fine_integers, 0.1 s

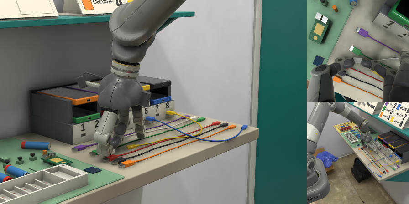R 619 399 10, 19 9 -98, 49 -87 1, 16, tips 0 -21 158, 30 119 162, 0 19 160, -30 122 159. Camera -204 1060 352, 70 -68 -22, -70 -72 -1
61851,39894,1038,-29816,-7736,-3200,1648,0,-2110,15777,3034,11858,16195,0,1868,15989,-3034,12219,15921

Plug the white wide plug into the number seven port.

61823,40002,1266,-29814,-7729,-3199,149,0,-1933,15695,3034,11034,16813,0,1571,15852,-3034,11428,16513
